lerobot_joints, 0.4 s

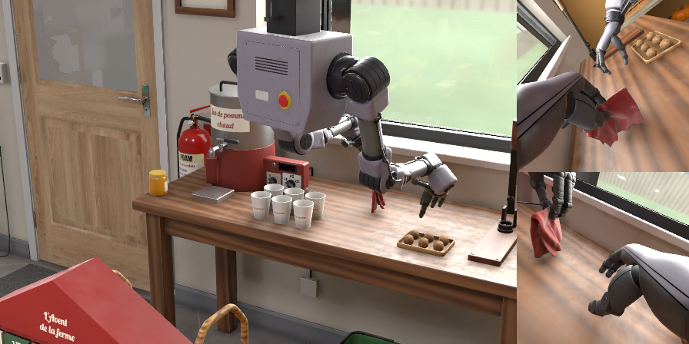R joints 20 -9 67 32 -52 -35, 582 -67 866, 4 35 -94, 87 45 20, 58, tips 15 10 125, 24 83 125, 5 83 125, -14 83 121, -36 84 109. L joints 28 -3 70 34 -81 -65, 581 134 924, 3 -6 -100, -40 91 -6, 0, tips 16 -44 123, 21 -57 125, 5 -53 124, -12 -43 56, -28 -40 51. Torso joints 597. Base. Camera -1570 -1486 1850, 66 68 -32, 72 -70 -1
{"right_j1.pos": 19.8, "right_j2.pos": -9.0, "right_j3.pos": 67.1, "right_j4.pos": 32.2, "right_j5.pos": -51.7, "right_j6.pos": -35.3, "right_grip.pos": 60, "right_thumb_x.pos": 14.6, "right_thumb_y.pos": 10.2, "right_thumb_z.pos": 124.7, "right_index_x.pos": 23.8, "right_index_y.pos": 83.0, "right_index_z.pos": 125.3, "right_middle_x.pos": 5.0, "right_middle_y.pos": 83.4, "right_middle_z.pos": 124.9, "right_ring_x.pos": -14.0, "right_ring_y.pos": 83.3, "right_ring_z.pos": 121.5, "right_little_x.pos": -35.7, "right_little_y.pos": 83.6, "right_little_z.pos": 109.2, "left_j1.pos": 28.4, "left_j2.pos": -3.1, "left_j3.pos": 70.5, "left_j4.pos": 33.9, "left_j5.pos": -81.0, "left_j6.pos": -65.2, "left_grip.pos": 0, "left_thumb_x.pos": 15.5, "left_thumb_y.pos": -43.5, "left_thumb_z.pos": 122.6, "left_index_x.pos": 21.3, "left_index_y.pos": -56.6, "left_index_z.pos": 125.4, "left_middle_x.pos": 5.0, "left_middle_y.pos": -52.6, "left_middle_z.pos": 124.0, "left_ring_x.pos": -11.8, "left_ring_y.pos": -43.1, "left_ring_z.pos": 55.7, "left_little_x.pos": -27.8, "left_little_y.pos": -40.2, "left_little_z.pos": 50.6, "t1.pos": 596.8, "forward.pos": 0.0, "left.pos": 0.0, "turn_left.pos": 0.0}

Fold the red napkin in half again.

{"right_j1.pos": 19.8, "right_j2.pos": -9.0, "right_j3.pos": 67.0, "right_j4.pos": 32.2, "right_j5.pos": -51.7, "right_j6.pos": -35.3, "right_grip.pos": 60, "right_thumb_x.pos": 14.6, "right_thumb_y.pos": 10.5, "right_thumb_z.pos": 124.7, "right_index_x.pos": 23.8, "right_index_y.pos": 82.8, "right_index_z.pos": 125.3, "right_middle_x.pos": 5.0, "right_middle_y.pos": 83.4, "right_middle_z.pos": 125.0, "right_ring_x.pos": -14.1, "right_ring_y.pos": 83.1, "right_ring_z.pos": 121.5, "right_little_x.pos": -36.3, "right_little_y.pos": 84.5, "right_little_z.pos": 109.2, "left_j1.pos": 28.8, "left_j2.pos": -3.5, "left_j3.pos": 70.5, "left_j4.pos": 33.5, "left_j5.pos": -81.1, "left_j6.pos": -64.9, "left_grip.pos": 0, "left_thumb_x.pos": 19.9, "left_thumb_y.pos": -73.8, "left_thumb_z.pos": 105.6, "left_index_x.pos": 19.3, "left_index_y.pos": -37.0, "left_index_z.pos": 116.6, "left_middle_x.pos": 5.0, "left_middle_y.pos": -38.5, "left_middle_z.pos": 115.6, "left_ring_x.pos": -11.6, "left_ring_y.pos": -42.5, "left_ring_z.pos": 56.1, "left_little_x.pos": -27.5, "left_little_y.pos": -40.1, "left_little_z.pos": 50.8, "t1.pos": 596.8, "forward.pos": 0.0, "left.pos": 0.1, "turn_left.pos": 0.0}
